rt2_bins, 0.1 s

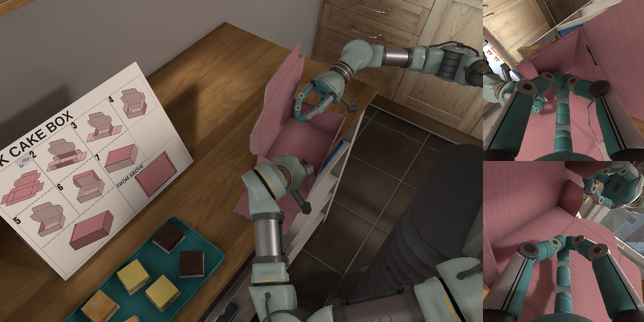R 556 -55 951, 13 92 -38, 5 37 93, 0, tips 0 -4 146, 3 6 147, -7 4 146. L 482 70 912, 5 -78 -62, -5 62 -79, 0, tips 0 5 146, 6 -3 146, -4 -4 147. Base. Camera 246 633 1686, 37 -50 -78, -80 -61 1

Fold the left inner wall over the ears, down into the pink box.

0 128 128 126 128 128 128 195 128 128 128 128 128 128 128 128 128 128 128 128 128 128 128 194 128 128 128 128 128 128 128 128 128 128 128 128
